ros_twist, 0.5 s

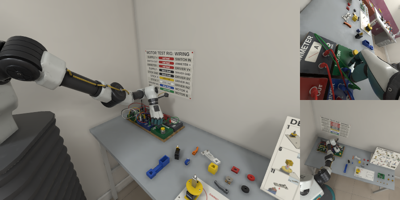R 311 -608 50, 7 14 -99, -97 -21 -10, 8, tips 15 30 124, 15 63 125, 6 44 75, -10 40 66, -21 39 59. Base. Camera -463 -476 580, 91 -11 -41, -15 -99 -7

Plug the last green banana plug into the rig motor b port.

twist: {linear: {x: 0.007, y: 0.002, z: 0.003}, angular: {x: -0.13, y: 0.10, z: 0.00}}
gripper: {position: 0.009}
thumb: {thumb_x: 0.000, thumb_y: 0.000, thumb_z: 0.000}
index: {index_x: 0.000, index_y: 0.001, index_z: 0.002}
middle: {middle_x: 0.000, middle_y: 0.000, middle_z: 0.000}
ring: {ring_x: 0.000, ring_y: 0.000, ring_z: 0.000}
little: {little_x: 0.000, little_y: 0.000, little_z: 0.000}
cmd_vel: {linear: {x: 0.000, y: 0.000}, angular: {z: 0.000}}
